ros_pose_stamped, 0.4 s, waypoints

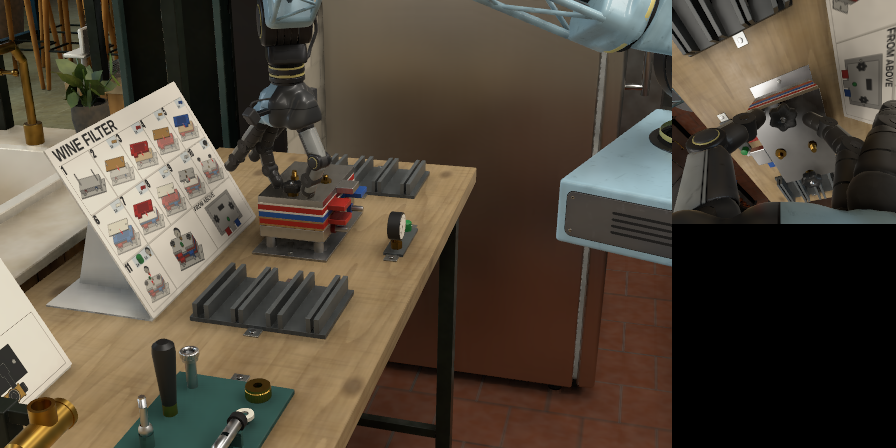R 733 43 133, 0 0 -100, 99 -11 0, 50, tips 0 -37 176, 30 123 158, 0 36 178, -30 125 157. Camera -209 1205 684, 54 -74 -39, -81 -58 -2
pose: {position: {x: 0.7329, y: 0.0433, z: 0.1331}, orientation: {x: -0.744, y: -0.669, z: 0.000, w: 0.001}}
gripper: {position: 0.0502}
thumb: {thumb_x: 0.0000, thumb_y: -0.0374, thumb_z: 0.1755}
index: {index_x: 0.0303, index_y: 0.1233, index_z: 0.1583}
middle: {middle_x: 0.0000, middle_y: 0.0361, middle_z: 0.1776}
ring: {ring_x: -0.0303, ring_y: 0.1247, ring_z: 0.1568}

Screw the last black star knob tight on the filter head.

pose: {position: {x: 0.7321, y: 0.0431, z: 0.1334}, orientation: {x: -0.457, y: -0.889, z: 0.000, w: 0.000}}
gripper: {position: 0.0492}
thumb: {thumb_x: 0.0000, thumb_y: -0.0389, thumb_z: 0.1751}
index: {index_x: 0.0303, index_y: 0.1250, index_z: 0.1567}
middle: {middle_x: 0.0000, middle_y: 0.0366, middle_z: 0.1774}
ring: {ring_x: -0.0303, ring_y: 0.1236, ring_z: 0.1578}
